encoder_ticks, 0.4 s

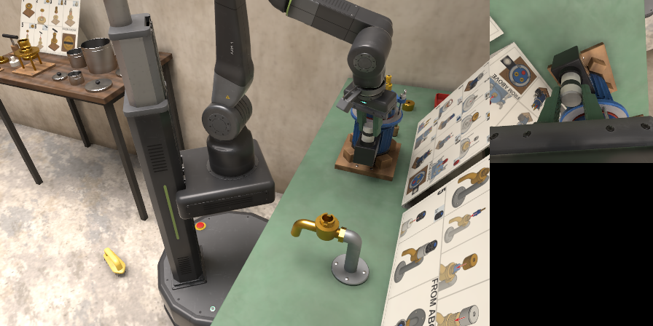R joints 33 14 96 16 65 -72, 388 -223 930, 23 14 -96, -55 84 0, 28. Torso joints 320. Base. Camera -49 -948 1459, 12 78 -61, 98 -20 -6
2424,2207,3137,2227,2783,1226,28,320,0,0,2048

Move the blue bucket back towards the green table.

2425,2205,3135,2227,2786,1225,42,320,0,0,2048
